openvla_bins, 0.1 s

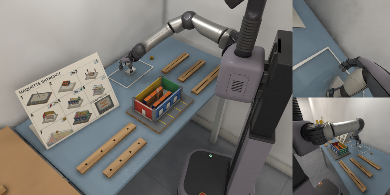R -116 -156 1653, 1 72 69, -80 -41 44, 58, tips 12 4 105, 20 75 106, 5 75 106, -9 34 55. Base. Camera 1809, -1 -72 -69

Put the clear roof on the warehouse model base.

132 125 131 128 128 129 184 128 128 128 128 128 128 128 128 128 128 128 128 128 128 128
